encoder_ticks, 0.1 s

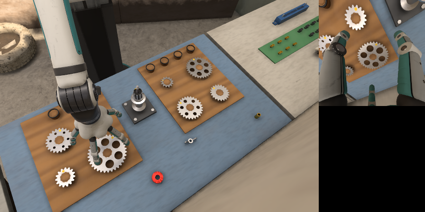R joints 5 50 85 0 45 -22, 667 -53 129, -1 0 -100, 96 29 -1, 158, tips 0 -90 147, 86 -28 147, 53 73 147, -53 73 147, -85 -28 147. Torso joints 805. Base. Camera 942 21 770, -43 20 -88, 33 94 5
2106,2619,3012,2048,2566,1797,158,0,-90,147,86,-28,147,53,73,147,-53,73,147,-85,-28,147,805,0,0,2048

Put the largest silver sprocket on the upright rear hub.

2108,2705,2933,2049,2554,1902,158,0,-90,147,85,-28,147,53,73,147,-53,73,147,-85,-28,147,805,0,0,2048
